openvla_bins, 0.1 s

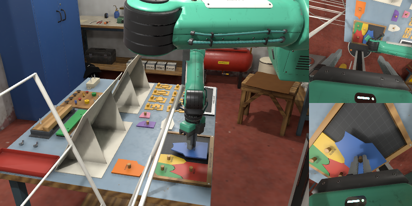R 151 173 1184, 1 89 45, 69 -33 64, 14. L 108 -166 916, 1 89 45, 21 -44 87, 110. Base. Camera 735, 0 -89 -45

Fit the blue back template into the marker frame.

129 129 128 128 128 128 0 128 128 128 128 128 128 255 128 128 128
